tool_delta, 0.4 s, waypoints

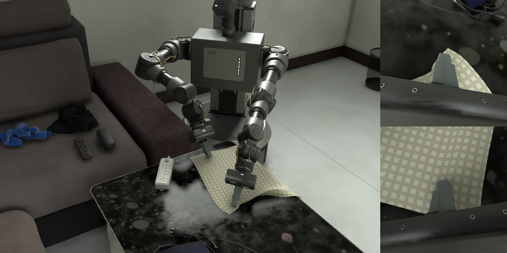R 81 1009 1369, 33 76 -57, -74 -17 -65, 0. L 163 1009 1078, -29 52 -80, -95 -5 32, 0. Camera 1026, 0 53 85, 100 0 0

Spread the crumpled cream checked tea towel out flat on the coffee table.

R497499502501499500500 L515498483500499500500
